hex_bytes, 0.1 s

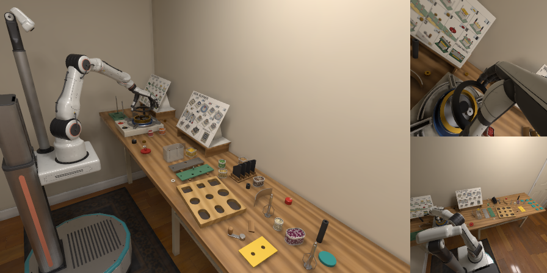R -458 577 1778, 6 100 4, 82 -8 57, 136, tips 23 -33 167, 30 125 178, 5 124 178, -18 161 166, -40 158 138. Base. Camera 748, 2 41 91, 100 -5 0

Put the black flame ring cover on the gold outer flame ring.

81C7F08708008008001C88008008008008008008008008008008008008008008008007FC800
